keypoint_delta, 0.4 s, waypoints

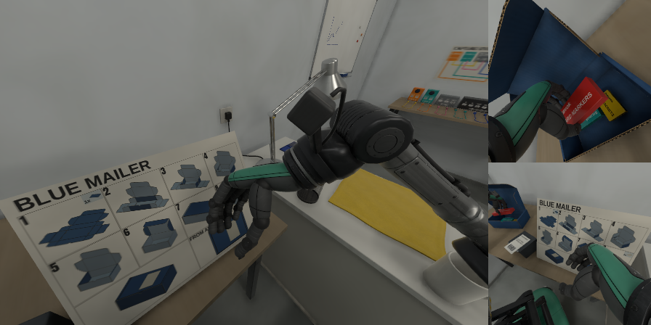R -18 230 135, -34 80 -49, -71 12 70, 40, tips 15 19 124, 21 75 125, 4 74 125, -12 75 122, -28 77 109. L -696 344 -77, -14 97 -22, 83 -1 -55, 50, tips 15 -13 125, 21 -79 125, 4 -78 126, -12 -73 121, -27 -75 110. Base. Camera 1204, 1 58 82, 100 -2 0

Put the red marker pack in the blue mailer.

R500500500504500497498501503t500500500i500500500m500500500r500500500l500501500 L496505500485500508508499490t500480497i500509499m500509498r500501500l500500500 B500500500
